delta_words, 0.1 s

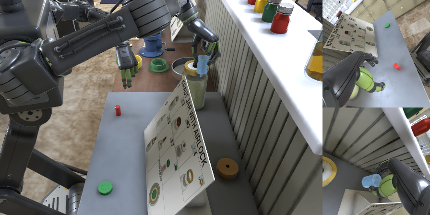R 148 436 777, -6 97 -23, 97 0 -24, 30, tips 15 22 125, 24 68 126, 6 67 125, -10 43 56, -22 42 51. L -151 588 879, 0 100 1, -32 -1 95, 61, tips 15 -10 125, 23 -87 125, 6 -85 125, -10 -40 65, -21 -39 59. Base. Camera 1540, 0 64 77, 100 0 0

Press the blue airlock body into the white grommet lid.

R left 2 down 1 away 39 ccw 8 close 15t503521494i498487496m500492497r500500500l501499501 L left 13 down 13 near 15 cw 2 close 9t500492500i500506500m500505500r500500498l500500499 B500500500
